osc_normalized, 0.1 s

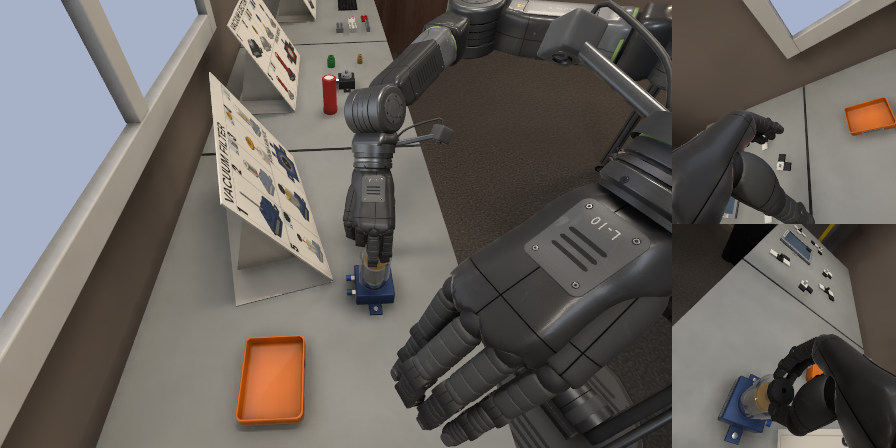R 508 -271 979, 0 1 -100, 49 87 0, 25, tips 13 26 124, 24 65 125, 6 67 125, -10 41 57, -22 42 51. L 583 -15 1200, 0 0 -100, -100 0 0, 96, tips 15 12 123, 21 -106 124, 4 -106 125, -13 -107 122, -28 -104 102. Camera 716 47 1457, -26 -62 -74, -91 42 -3

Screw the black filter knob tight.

[0.002, 0.000, 0.003, 0.001, 0.001, -0.063, 0.78, 0.004, 0.007, -0.004, 0.000, 0.000, 0.000, 0.000, 0.000, 0.000, 0.001, 0.007, -0.002, 0.000, 0.000, 0.000, 0.000, 0.000, 0.000, 0.000, 0.000, 0.000, -1.00, 0.000, 0.000, 0.000, 0.000, 0.000, 0.000, 0.000, 0.000, 0.000, 0.000, 0.000, 0.000, 0.000, 0.000, 0.000]
